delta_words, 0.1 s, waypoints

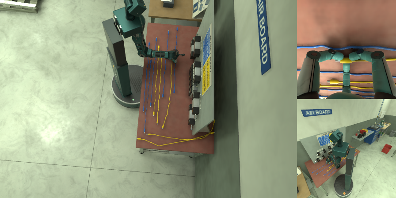R 297 2120 1090, 0 100 5, -57 5 -82, 17, tips 0 -18 135, 14 8 136, -15 9 137. Base. Camera 2122, 3 95 30, 100 -3 0

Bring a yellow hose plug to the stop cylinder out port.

R right 1 up 16 away 2 tipaway 13 tipright 1 close 15t500501499i496498498m505497497 B500500500
